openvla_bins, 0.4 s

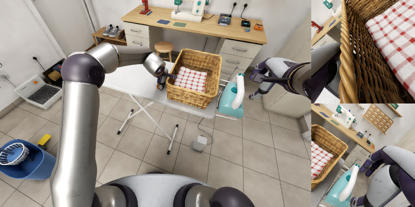R 334 -59 429, 10 37 92, 37 -87 31, 60, tips 16 13 136, 26 89 138, 5 89 138, -15 90 133. L 42 -116 769, -1 60 80, -26 77 -58, 33, tips 17 -18 137, 24 -65 137, 6 -71 138, -13 -64 134. Camera 1436, 0 -61 -79

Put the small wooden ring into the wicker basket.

128 128 128 128 128 128 144 128 128 128 128 128 128 128 128 128 128 128 128 128 119 116 128 128 128 44 127 131 129 128 128 128 128 128 128 128 127 128
